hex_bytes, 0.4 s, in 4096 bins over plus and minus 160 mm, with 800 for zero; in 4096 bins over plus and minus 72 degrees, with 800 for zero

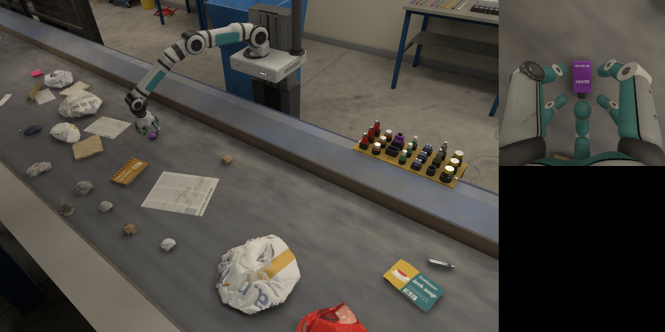R -642 1134 1616, 1 95 31, 57 25 -78, 55, tips 0 -51 147, 48 -15 146, 20 28 146, 13 -17 93, -33 -10 147. Base. Camera 1189, -6 66 75, 100 8 0

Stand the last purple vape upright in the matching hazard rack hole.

7E783095E800800800A74800800800800800800800800800800800800800800800800800800
